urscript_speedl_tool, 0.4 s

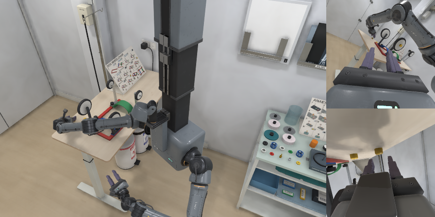R -724 1300 1380, 8 49 87, -100 0 9, 42. L -318 1254 830, -57 -14 81, 75 -49 45, 36. Base. Camera 2228, 0 66 75, 100 1 0

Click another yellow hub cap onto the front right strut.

speedl(in_tool([0.030, 0.002, 0.037, -0.01, 0.01, -0.01]), a=5) # right
rq_move(251) # right
speedl(in_tool([0.000, 0.000, 0.000, 0.00, 0.00, 0.00]), a=5) # left
rq_move(158) # left
set_base([0.000, 0.000, 0.000])
